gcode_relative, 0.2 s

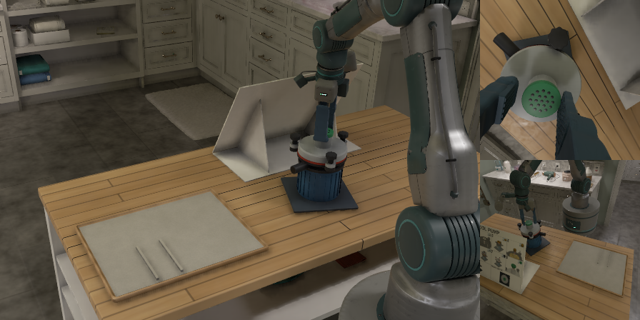R 585 -122 193, 10 -10 -99, 71 -69 14, 52. Camera -511 624 805, 80 -37 -48, -41 -91 2

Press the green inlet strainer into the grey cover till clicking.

G91 G1 X-7.6 Y1.9 Z26.8 A0.5 B0.4 C0.0 S90.0
